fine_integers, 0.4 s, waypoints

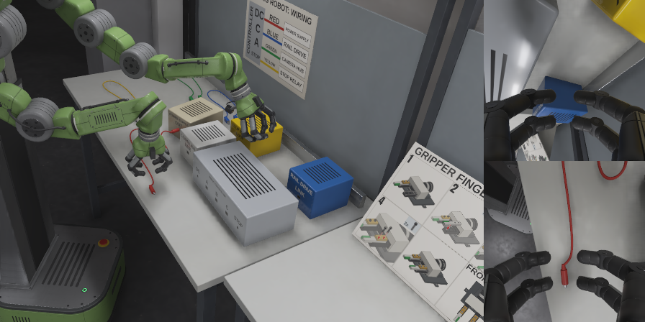R 421 -125 856, -9 18 -98, 91 42 0, 30, tips 18 -23 131, 18 23 131, -18 23 131, -18 -23 131. L 776 -34 957, 54 -19 -82, 47 88 11, 20, tips 18 18 131, 18 -18 130, -18 -18 131, -18 18 131. Base. Camera 704 -1273 1726, 0 82 -57, 100 4 7
42124,-12516,85619,-15908,-25014,-1618,2980,1842,-2294,13087,1843,2286,13077,-1842,2265,13063,-1842,-2280,13085,77637,-3382,95736,6608,24459,-540,1977,1815,1793,13079,1842,-1784,13045,-1842,-1784,13067,-1842,1785,13067,0,0,0

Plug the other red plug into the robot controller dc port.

41935,-12556,83591,-15438,-25403,-1532,1965,1842,-1871,12992,1842,1776,12977,-1842,1755,12963,-1842,-1770,12985,77654,-3368,95727,6607,24456,-539,2002,1817,1805,13084,1842,-1777,13024,-1842,-1722,13073,-1842,1722,13073,-15,-9,-3
